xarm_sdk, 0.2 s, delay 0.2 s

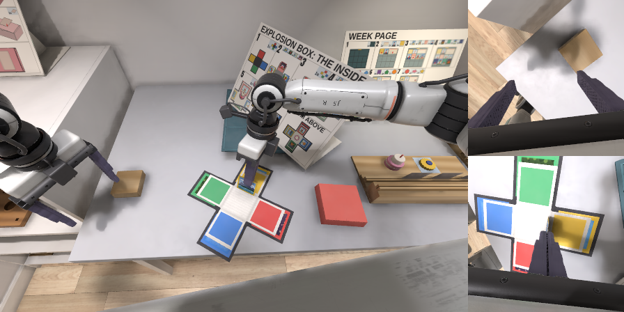R 414 -103 64, -16 13 -98, 77 -60 -21, 0. L 401 280 118, 0 0 -100, 79 -62 0, 114. Base. Head -10 54. Camera 142 -13 564, 58 -10 -81, -17 -98 0
right.set_servo_cartesian([413.8, -102.7, 64.2, -167.8, -0.2, 51.8])
right.set_gripper_position(2)
left.set_servo_cartesian([400.9, 280.4, 117.8, 180.0, -0.1, 51.9])
left.set_gripper_position(758)
base.move(0.0, 0.0, 0.0)
head.move(-9.9, 53.9)

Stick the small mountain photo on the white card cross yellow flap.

right.set_servo_cartesian([437.4, -121.7, 52.6, -168.0, 0.2, 52.3])
right.set_gripper_position(0)
left.set_servo_cartesian([400.9, 280.5, 117.8, 180.0, -0.1, 51.9])
head.move(-9.9, 53.8)
